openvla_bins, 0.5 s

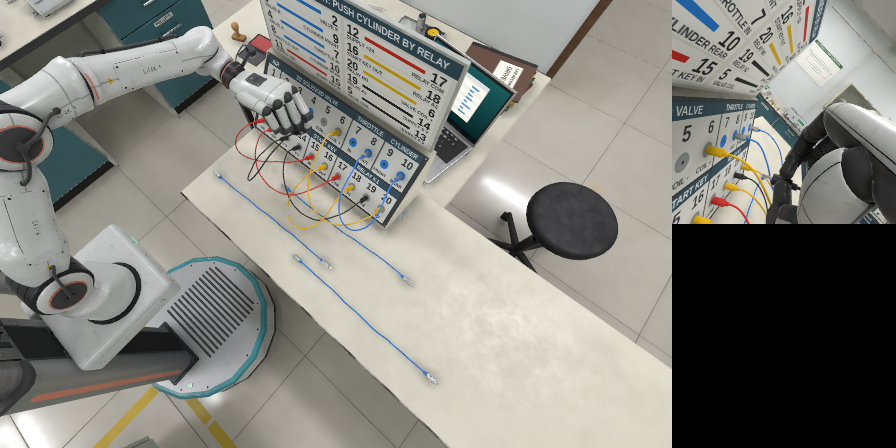R -95 -233 799, 41 66 63, 75 14 -64, 0, tips 26 53 154, 26 79 157, 9 64 89, -14 61 79, -31 60 72. Base. Camera 892, -5 -35 -93

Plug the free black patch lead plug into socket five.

152 102 172 114 119 107 0 128 128 128 128 128 128 128 128 128 128 128 128 128 128 128 128 128 128
